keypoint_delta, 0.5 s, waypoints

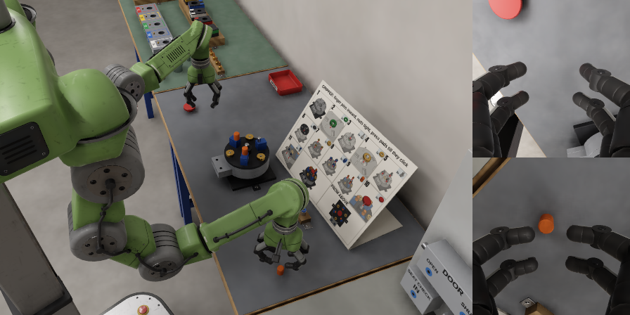R 110 975 613, 0 100 0, -96 0 28, 29, tips 18 -23 130, 18 23 131, -18 23 131, -18 -22 130. L -122 904 1211, 0 100 -1, 100 0 -4, 55, tips 19 37 147, 18 -34 146, -18 -34 146, -18 34 146. Base. Camera 1012, 0 70 72, 100 1 0

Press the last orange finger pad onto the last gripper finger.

R500500500496500501504500499t500500500i500500500m500500499r500500500 L437552574506501496497501506t500500500i500497500m500497500r500503500 B500500500
